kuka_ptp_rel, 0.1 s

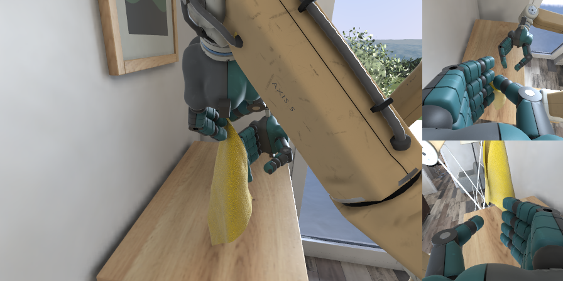R joints 10 24 93 95 -77 24, 504 -126 1116, 21 94 -27, 96 -26 -14, 37, tips 0 -32 180, 43 30 183, 14 30 183, -14 30 183, -43 30 183. L joints 46 15 96 66 -106 53, 573 26 1299, 10 -73 -68, -99 -14 1, 0, tips 0 14 181, 43 -7 184, 14 -7 184, -14 -7 184, -43 -7 184. Torso joints 724. Camera 506 472 1423, 19 -91 -38, -98 -20 0

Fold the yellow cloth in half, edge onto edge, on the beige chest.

R: PTP_REL {A1 -1.07, A2 -2.35, A3 2.49, A4 -3.79, A5 1.01, A6 2.59}
R: GRIP(33.6)
R: SET_thumb({thumb_x 0.0, thumb_y -2.1, thumb_z 0.8})
